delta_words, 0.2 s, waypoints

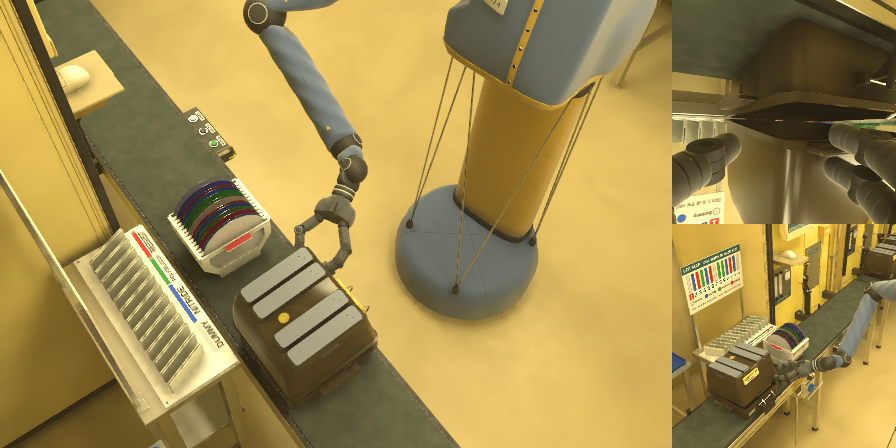R -26 1682 993, -38 33 -86, 91 -5 -42, 70, tips 0 -47 177, 15 46 178, -15 45 178. Base. Camera 1811, 1 84 55, 100 -2 0

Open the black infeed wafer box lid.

R left 8 up 43 near 8 tipaway 3 tipright 5 close 1t500500500i500499500m500500500
